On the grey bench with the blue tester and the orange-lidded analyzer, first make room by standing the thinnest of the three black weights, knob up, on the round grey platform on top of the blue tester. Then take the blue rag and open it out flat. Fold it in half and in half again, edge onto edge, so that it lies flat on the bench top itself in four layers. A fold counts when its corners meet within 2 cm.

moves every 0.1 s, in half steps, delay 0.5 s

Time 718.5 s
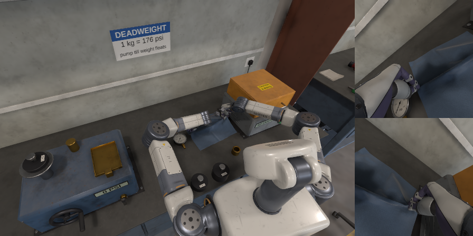C546 R579726470501600497470503595000t517541626i522551626m508551627r488547622l472549609e651665398 L526727444501600498544497410000t513452622i521453625m503452625r487453622l472451609e474652373

R538464415489492496500 L535466419489502496500t501498499i500503499m499500500
R538476413487494496500 L538476415487500496500t501500499i500502499m500499500
R534486427487494496500 L534486427489500496500
R524490445491496496500 L524490447491500496500e505486497
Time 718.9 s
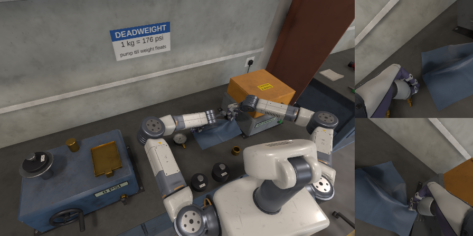C546 R585714455503600493464507593000t517541626i522551626m508551627r488547622l472549609e663658391 L531715430503600494542493409000t514455624i521448626m504450625r487449622l472447609e470643370

R513496472494498497500 L511498472t500499499
R504500491 L504500491
hold
hold
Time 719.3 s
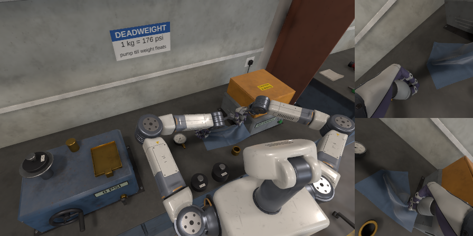C546 R592709438506599486461515591000t517541626i522551626m508551627r488547622l472549609e673656383 L539709414506599487541485410000t514455623i522448626m504450625r487449622l472447609e469640368

Lt500499500
Lm499499501
hold
hold
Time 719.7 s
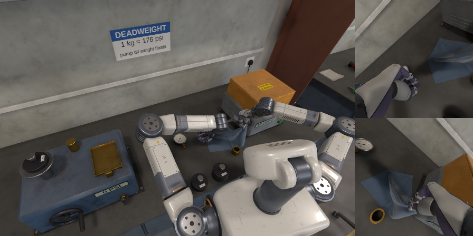C546 R594708434507598484460517590000t517542626i522551626m508551627r488547622l472549609e675656381 L540709410507598484541483410000t514455622i522448626m504450625r487449622l472447609e470638368

Lt500500499i500501500
hold
hold
hold
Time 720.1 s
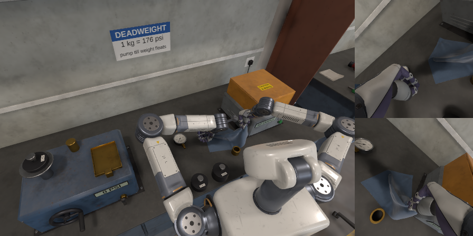C546 R594708434507598484460518590000t517542626i522551626m508551627r488547622l472549609e675656381 L540709410507598484541483410000t514455623i522448626m503450625r487449622l472447609e470638368

Lm501500500
hold
Li500501499
Lt501498500i500502499m500501499
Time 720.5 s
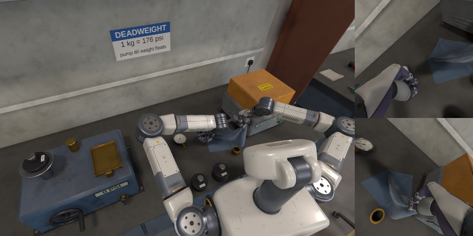C546 R594708434507598484460518590000t517542626i522551626m508551627r488547622l472549609e675656381 L540709410507598484541483410000t513456622i522448626m503449625r487449622l472447609e470638368

hold
hold
hold
hold
L505508517502510500500t500501500i500501500m500499500r500498500l500498500
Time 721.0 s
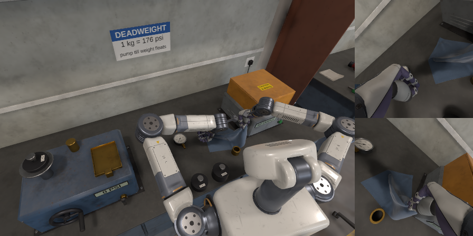C546 R594708434507598484460518590000t517542626i522552626m508551627r488547622l472549609e675656381 L540709410507598484541483410000t513456622i522449626m504449626r487449622l472447609e470638368

L512516535504520501500t500509501i501493501m500493501r500492500l500493501
L518528558508532501500t500519502i500484502m500488501r500487500l500484500
L521536573510542502500t500521501i500482501m501488500r500485500l500484500
L523540584512548500500i499485500m501487500r501491499l501488499
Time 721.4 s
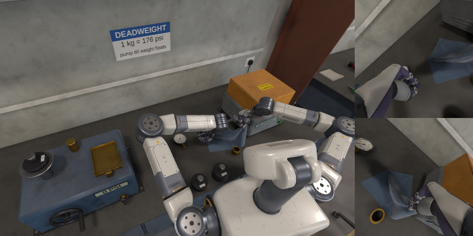C546 R594708434507598484460518590000t517542626i522552626m508551627r488547622l472549609e675656381 L540709410507598484541483410000t514456622i523448626m503449625r487449622l472447609e470638368

L525540586512548500500t501507500i498493499m501491500r500492500l501493499e517538517
L524544582512546500500t501502500i499498499m500494500r500495500e523538518
L526552580512546500500i499500499l500498500
L527570576510540500500
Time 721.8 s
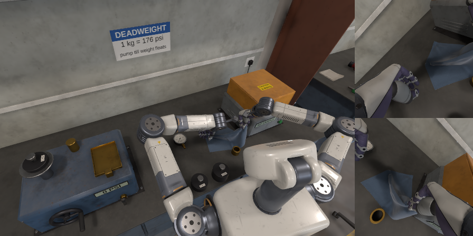C546 R594708434507598484460518590000t517542626i522552626m508551627r488547622l472549609e675656381 L543713420503599487523487403019t514471624i523435627m503439626r487437622l472434610e472643370

L528582570508532499500t501499501
L521584551506522499500i500501500
L513574529504512499500e524550511
L506554511e512530502
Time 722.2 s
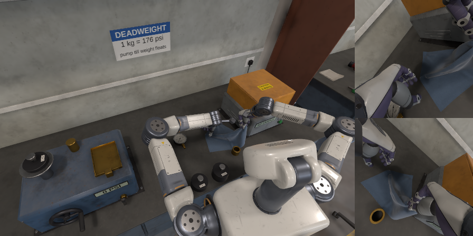C546 R594708434507598484460518590000t517542626i522552626m508551627r488547622l472549609e674656381 L548722437500600494490494401033t514478624i522429626m504430626r487430622l473427609e476651374

L502534502502502498500e506516501
L500520500e500514500
L500514500e500510500
hold
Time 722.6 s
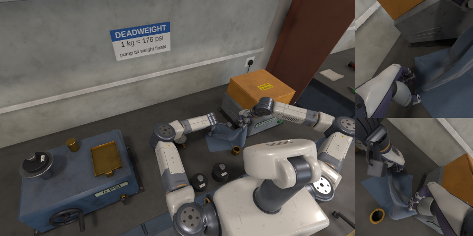C546 R594708434507598484460518590000t517542626i522552626m508551627r488547622l472549609e674656381 L552738448499600497474497403032t515477625i521430626m504430626r487429622l473427609e482664377

hold
Li499498500m500499500
hold
hold
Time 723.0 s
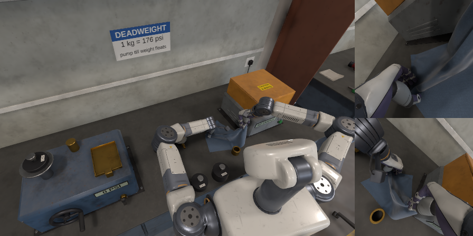C546 R594708434507598484460518590000t517542626i522552626m508551627r488547622l472549609e675657381 L552743448500600499473499404031t515477625i521431625m504430625r487429622l473427609e483667377

Lt500493499i500504500m500504500r500505500l500505500
hold
Lr500505500l500505500
Lt500496500i500504500m500504500r500506500l500505500
Li500504500m500504500r500505500l500505500
Lt500497500i500504500r500506500l500505500
Lt500497500i500504500m500504500r500506500l500505500
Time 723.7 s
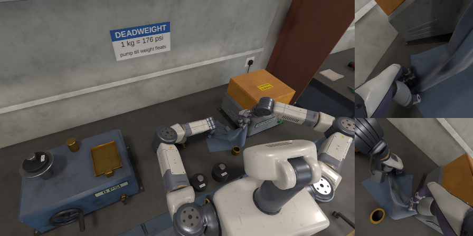C546 R594708434507598484460517590000t517542626i522552626m508551627r488547622l472549609e675657381 L552743448500600499473499404027t515474625i521432625m504432625r487431622l472429609e483667377

Lt500496500i500504500m500504500r500506500l500505500
Lt500496500i500504500r500506500l500505500
Lt500496500i500504500m500504500r500506500l500505500
Lt500496500i500504500m500504500r500506500l500505500
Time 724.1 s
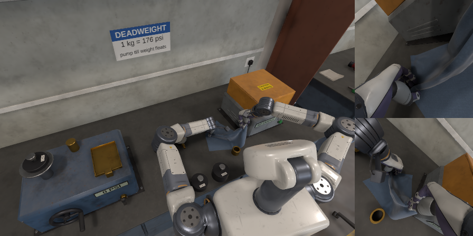C546 R594708434507598484460518590000t517542626i522552626m508551627r488547622l472549609e675657381 L552743448500600499473499404017t515469624i521437625m504437625r487438622l472435609e483667377

Lt500496500i500504500r500506500l500505500
Lt500496500i500504500m500504500r500505499l501505500
Lt500496500i500504501m500504501l501505500
Lt500495500i500504500l500504500
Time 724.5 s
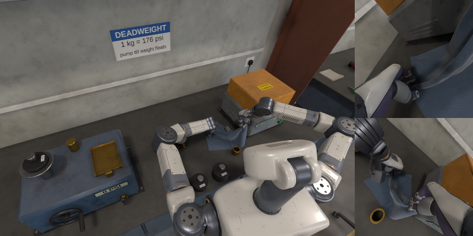C546 R594708434507598484460518590000t517542626i522552626m508551627r488547622l472549609e675657381 L552743448500600499473499404008t515465624i521442625m504441625r487445622l472441609e483667377

Lt500494500i500506499m500504500l500503500
Lt500492499m500505500
Lt500489497i500507498m500502499
Lt503474489i498516494m501506497
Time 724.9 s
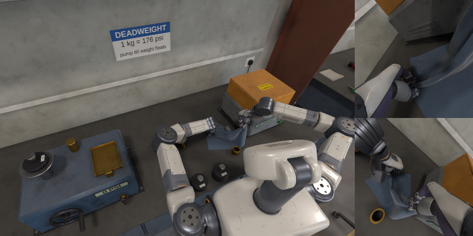C546 R594708434507598484460518590000t517542626i522552626m508551627r488547622l472549609e675657381 L552743448500600499473499404000t515461625i521446625m504446625r487452622l472447609e483667377

Lt505461479i497523489m501510494
Lt506458476i498526487m501511494
hold
hold
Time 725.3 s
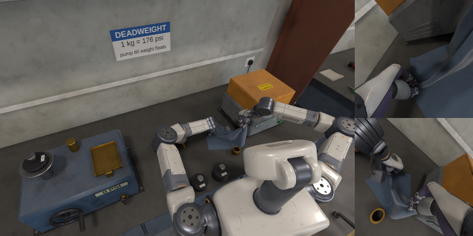C546 R594708434507598484460517590000t517542626i522552626m508551627r488547622l472549609e675657381 L552742448500600499473499404000t515461626i521448626m504450626r487453621l472451609e483667377

hold
hold
hold
hold
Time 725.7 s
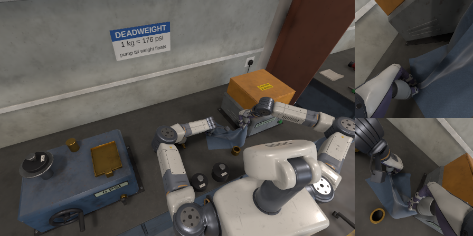C546 R594708434507598484460518590000t517542626i522552626m508551627r488547622l472549609e675657381 L552743448500600499473499404000t515459625i521448626m504450625r487453621l472451609e483667377

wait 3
L501492496500498500500
R500498500 L499478494500496500500
R500496500 L498456491500492500500
R500494500 L494442487498490500500
R500494500 L490430478498486500500e483450493
R500494500 L485428469496480499500e481444491
R500494500 L480428456494472501500
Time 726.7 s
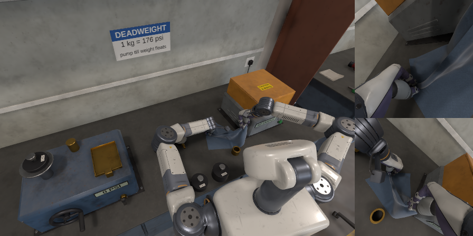C546 R594708434507598484460518590000t517542626i522552626m508551627r488547622l472549609e675657381 L552741448500600499474499403000t515459625i521448626m504450625r487453621l472451609e482666377

R500496500 L476430445492466501500
R500496500 L472430440492464501500
R500494500 L471430436490464500500
L474440432490464500500e481450480
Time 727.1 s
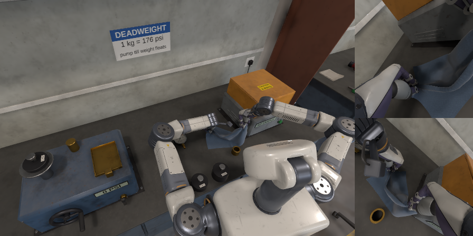C546 R594707434507598484460518590000t517542626i522552626m508551627r488547622l472549609e675656381 L550728444500600498484498401000t515459625i522448626m504450625r487453621l472451609e479657376

R500496500 L476452429490464500500e485454481
L479468423488464498500e485462481
R500498500 L482480421488464498500
R500498500 L486488432490470498500
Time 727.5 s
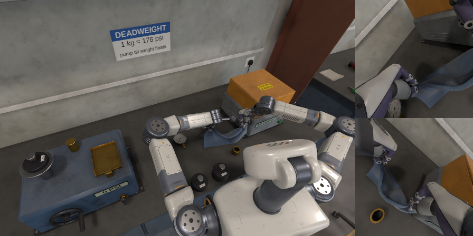C546 R594706434507598484460518590000t517542626i522552626m508551627r488547622l472549609e675656381 L545714432501600493507493401000t515459625i522448626m504450625r487453621l472451609e474647372

L491492448492478499500
R500498500 L495496473494488499500
hold
hold
